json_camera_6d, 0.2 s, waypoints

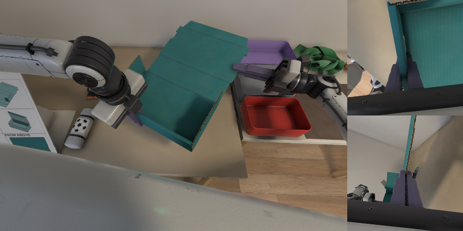R 214 -163 539, -93 -30 23, 11 37 92, 2. L -104 14 487, 10 38 92, 52 -81 27, 9. Base. Head 12 58. Camera 543, 0 -53 -85
{"right": {"position": [0.214, -0.163, 0.539], "rotation": [0.364, -0.878, 0.310, 0.108, 0.370, 0.923], "gripper": 0.002}, "left": {"position": [-0.104, 0.014, 0.487], "rotation": [-0.849, -0.448, 0.280, 0.518, -0.810, 0.275], "gripper": 0.009}, "base": [0.000, 0.000, 0.000], "head": [0.208, 1.012]}

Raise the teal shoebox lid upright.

{"right": {"position": [0.209, -0.172, 0.511], "rotation": [0.331, -0.935, 0.129, 0.197, 0.203, 0.959], "gripper": 0.000}, "left": {"position": [-0.104, 0.014, 0.487], "rotation": [-0.855, -0.440, 0.276, 0.509, -0.815, 0.278], "gripper": 0.007}, "base": [0.001, 0.000, 0.000], "head": [0.215, 1.009]}
